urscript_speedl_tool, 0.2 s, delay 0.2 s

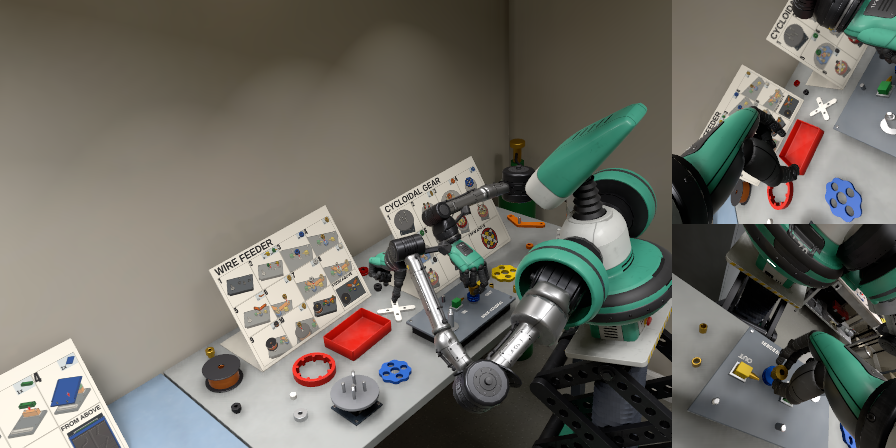R 243 1077 1556, 0 100 -1, 67 0 -74, 22, tips 15 28 124, 24 65 125, 6 65 125, -10 40 66, -21 39 60. L 18 963 1412, -16 98 6, 25 10 -96, 33, tips 15 -14 124, 15 -79 126, 7 -44 74, -10 -41 66, -21 -39 59. Base. Camera 1169, -6 48 88, 99 12 0

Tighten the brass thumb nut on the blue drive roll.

speedl(in_tool([0.000, 0.000, 0.000, 0.00, 0.00, 0.00]), a=5) # right
rq_move(250) # right
set_thumb([0.016, 0.127, -0.049]) # right
set_index([-0.009, -0.055, -0.019]) # right
set_middle([-0.005, -0.061, -0.029]) # right
set_ring([0.000, 0.000, -0.014]) # right
set_little([-0.001, 0.000, -0.016]) # right
speedl(in_tool([0.000, 0.000, 0.000, 0.00, 0.00, 0.00]), a=5) # left
rq_move(167) # left
set_thumb([0.000, 0.000, 0.000]) # left
set_index([0.000, 0.000, 0.000]) # left
set_middle([0.000, 0.000, 0.000]) # left
set_ring([0.000, 0.000, 0.000]) # left
set_little([0.000, 0.000, 0.000]) # left
set_base([0.000, 0.000, 0.00])
